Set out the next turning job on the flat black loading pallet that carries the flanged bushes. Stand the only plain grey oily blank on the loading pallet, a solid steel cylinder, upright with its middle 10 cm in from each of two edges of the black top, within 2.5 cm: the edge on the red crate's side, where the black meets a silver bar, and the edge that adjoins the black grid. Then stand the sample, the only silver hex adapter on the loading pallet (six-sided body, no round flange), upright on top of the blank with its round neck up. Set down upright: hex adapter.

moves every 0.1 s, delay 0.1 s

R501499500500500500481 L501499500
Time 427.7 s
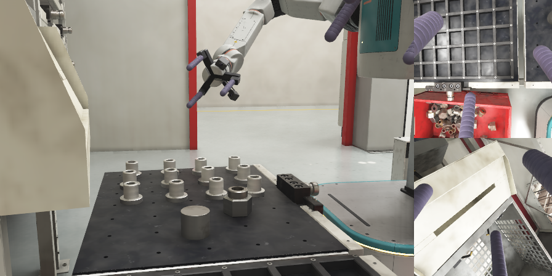C509 R496515526463533413593516466116e567438646 L548490379444580480470502595116e666489373

R501502491502498502500
R501507477506496506500
R501511470508495508500
R501511470508494508500
R501510470508494507500
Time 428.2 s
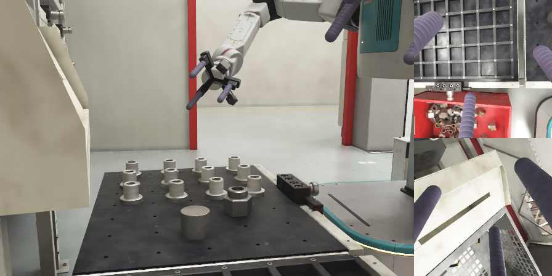C509 R496520514466538414593528476097e559443641 L548490379444580480470502595116e666489373

R501508473507495507500
R501507478505496506500
R501506482505497505500
R501506483505497505500
R500507483505497505500
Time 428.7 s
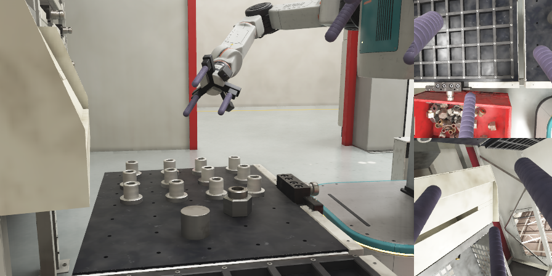C509 R496524501469545416591540487097e554459638 L548490379444580480470502595116e666489373

R500509473506495507500
R500513462509493510500
R500516457511492511500
R501516456512492511500
R501516456512492511500
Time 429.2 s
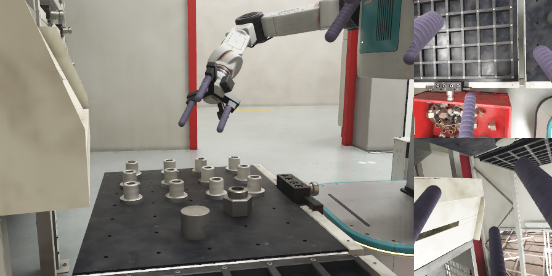C509 R496532481471554421583555508097e541466620 L548490378444580480470502595116e666489373

R500516456511492512500
R500517457511492512500
R500518457512492511500e481498445
R499517457512493511500e485498444
R499518458512493512500e488493440
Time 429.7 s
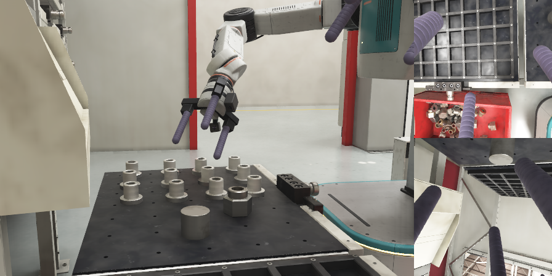C509 R495543456471565430567567534097e530465591 L548490378444580480469502595116e666489373

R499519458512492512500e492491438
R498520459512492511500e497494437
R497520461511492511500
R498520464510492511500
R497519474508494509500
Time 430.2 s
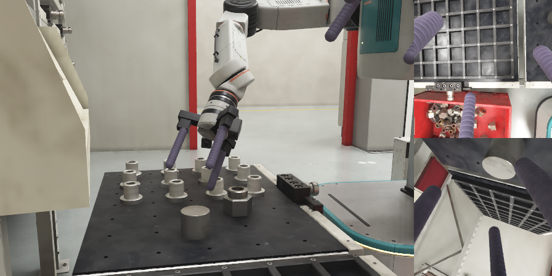C509 R494553436467572439547569555097e528462564 L548490378444580480470502595116e665489373

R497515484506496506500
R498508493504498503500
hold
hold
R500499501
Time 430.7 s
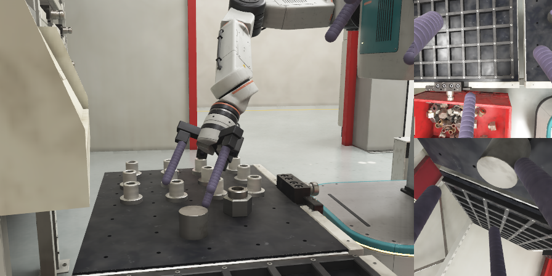C509 R493559429465574443539567563097e530462550 L548490379444580480470502595116e665489373

R500500501
R496508497
R488521492
R488527489
R492523491499500501460
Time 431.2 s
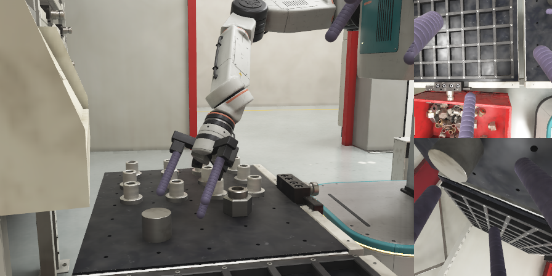C509 R490565426465574443539567563097e532466546 L548490378444580480470502595116e665489373

R496515495499500501460
R498507498500500500460
R499501499500500500460
R501499499500500501460
R501499500500500501460
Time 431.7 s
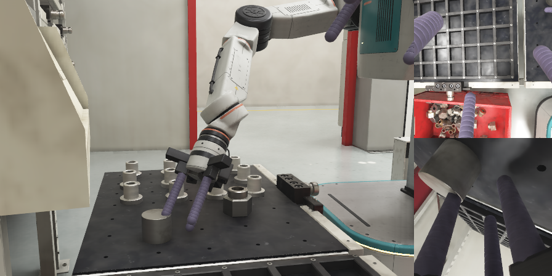C509 R488571424465574443538567563034e534473541 L548490379444580480470502595116e665489373

R501499501500500500466
hold
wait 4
R501498501
hold
R501498501
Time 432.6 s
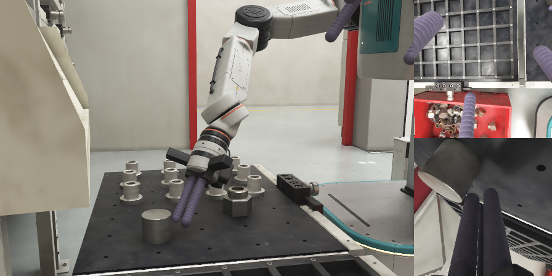C509 R488571424465574443539567563008e534472541 L548490378444580480470502595116e665489373

hold
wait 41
R504482507499501500500
R503466511499502501540
R487465508499503501540
R472474501499503500540e500487498
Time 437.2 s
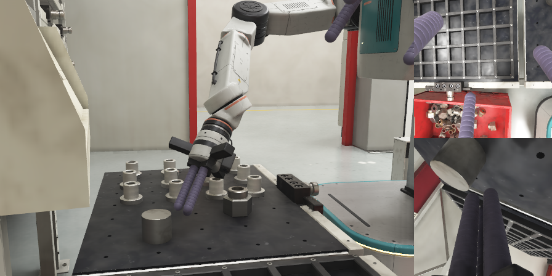C509 R489564427463573442539568562008e532467546 L548490379444580480470502595116e665489373

R468487495499502500540e504499489
R474498493499501500540e506508485
R485502496500501501540e504511489
R495499499500501501528e502505496
hold
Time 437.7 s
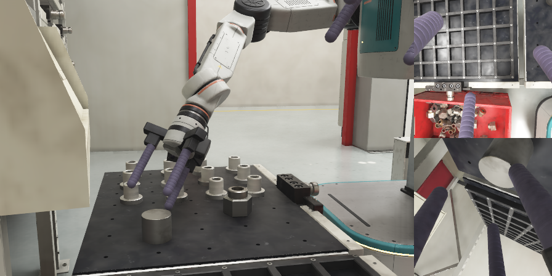C509 R475558425461572443541569560091e533466542 L548490378444580480470502595116e666489373

hold
hold
hold
hold
R497514496
R494528492
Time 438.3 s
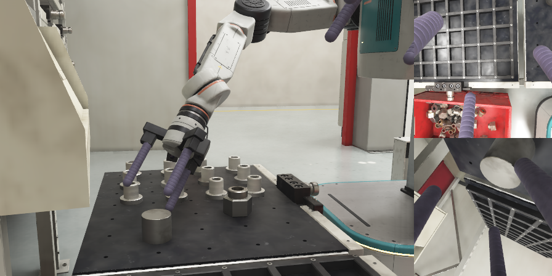C509 R475559425460572443541569559096e533466542 L548490379444580480470502595116e666489373

R495528491
R495519494500500500460
R497510497500500501460
R499504499500500501460
R500500500500500500460
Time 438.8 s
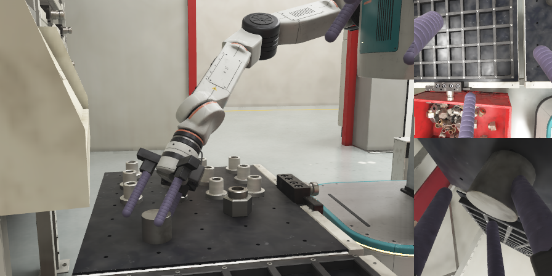C509 R472571421461572443541569560066e539478534 L548490378444580480470502595116e666489373

R500500500500500500460
R500500500500500501460 L500499501
R501500500500500500460
hold
hold
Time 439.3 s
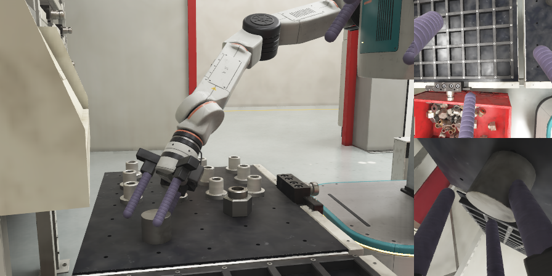C509 R472571421461573443541569560066e539479534 L548490379444580480470502595116e665489373

R505489501499499501500
R511479502499498501500
R517474502500497500500
R521479503500496500500
R515487502
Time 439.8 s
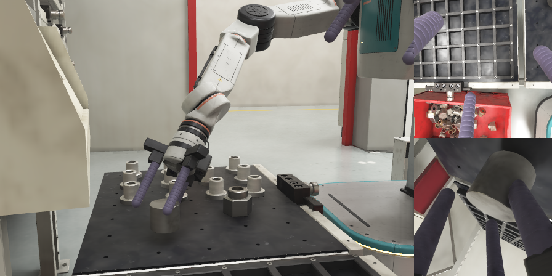C509 R478565421463572442539569561066e536472537 L548490379444580480470502595116e665489373

hold
hold
hold
R520494503500498500500
R539493506500495500500
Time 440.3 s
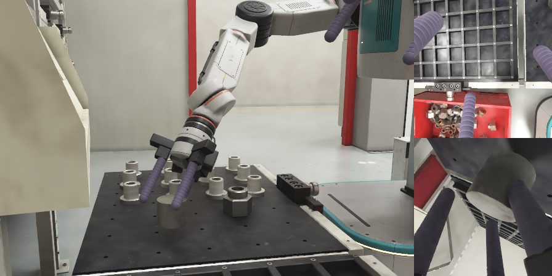C509 R480563422464572441538569561066e534470539 L548490379444580480470502595116e665489373

R551494507500494500500
R555496508500494500500e494498520
R558497507500493500500e495503518
R557498507500493499500e496503514
R557500507500493499500e498505510
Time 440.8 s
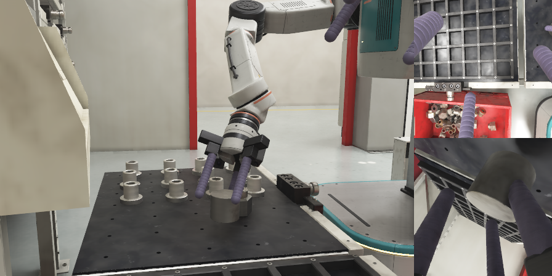C509 R508563425470572437530569565066e531467550 L548490379444580480470502595116e666489373

R555500507500493500500
R545508506500495500500
R530516505500497500500
R515514502
R505509501500499499500
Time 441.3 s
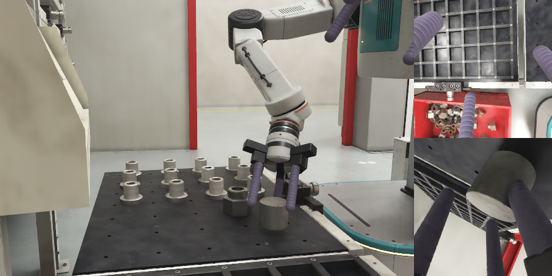C509 R531569428476572435524569568066e531473553 L548490379444580480470502595116e666489373

R502505501
R501502502500500500531
hold
hold
R501500501
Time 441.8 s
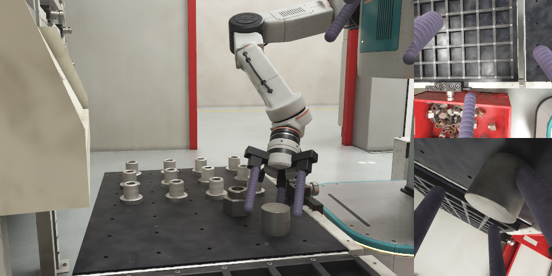C509 R531571428477572435524569568097e532476553 L548490379444580480470502595116e666489373

hold
hold
hold
R500485501
R499470503501501500500
R494464512502502500500
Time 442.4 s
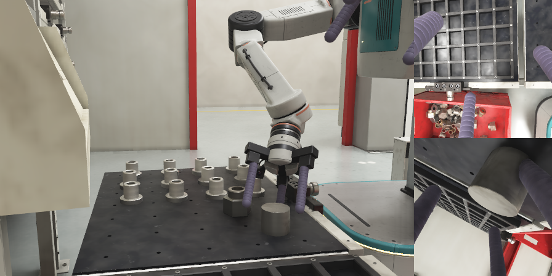C509 R531567428476572435525569568097e531474554 L548490379444580480470502595116e666489373

R489467523502503499500e493469518
R483479535502504498500e493476530
R479493542503504499500e495484533
R478501543503503499500
R480502540502503499500
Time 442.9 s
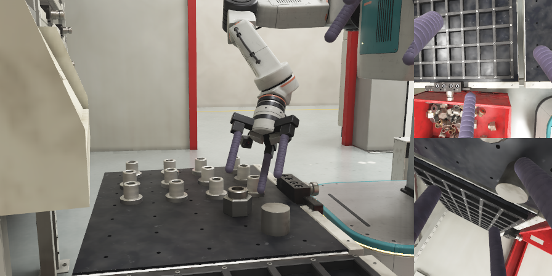C509 R523556444474575440530566569097e528460566 L548490379444580480470502595116e665489373

R484504532502503499500
R489502523502502499500
R494501512
hold
R500499501
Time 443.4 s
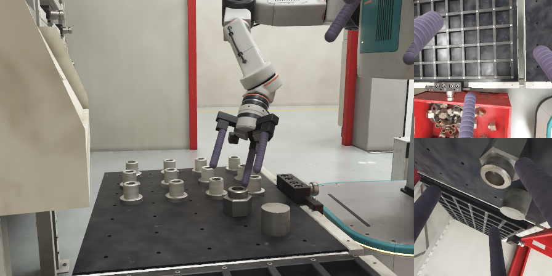C509 R517558457473577443534563570097e528456577 L548490379444580480470502595116e666489373

hold
R500502500
R498516494
R496530488500499500500
R496532487
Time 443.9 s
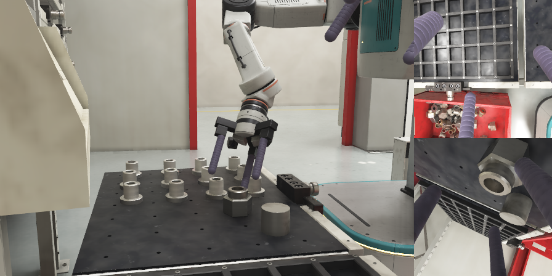C509 R516565454473578443533563570097e528461573 L548490379444580480470502595116e666489373

R496523491500499501460
R498512495499500501460e502516495
R500505498499500500460e501509499
R500501500500500500460e500503500
R500499500500500500460
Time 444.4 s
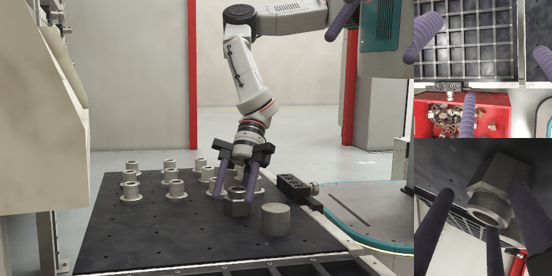C509 R514572452474577442533563570066e528468570 L548490379444580480470502595116e666489373

R501499500500500500460
R501499500500500501460
R501499500500500501460
hold
R500499500500500500500
